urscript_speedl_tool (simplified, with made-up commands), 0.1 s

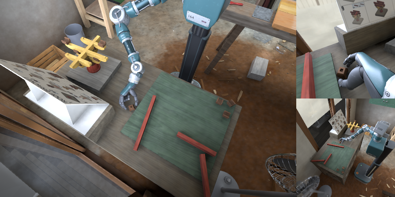R -106 847 402, 25 68 -69, -94 0 -34, 50, tips 15 14 125, 23 79 125, 6 79 125, -10 40 66, -21 39 59. Base. Camera 1707, 0 88 47, 100 0 0

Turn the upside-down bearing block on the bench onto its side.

speedl(in_tool([0.000, 0.000, 0.000, 0.00, 0.00, 0.00]), a=5)
rq_move(169)
set_thumb([0.000, 0.047, 0.000])
set_index([0.000, -0.048, 0.000])
set_middle([0.000, -0.048, 0.000])
set_ring([0.000, 0.000, 0.000])
set_little([0.000, 0.000, 0.000])
set_base([0.000, 0.000, 0.00])
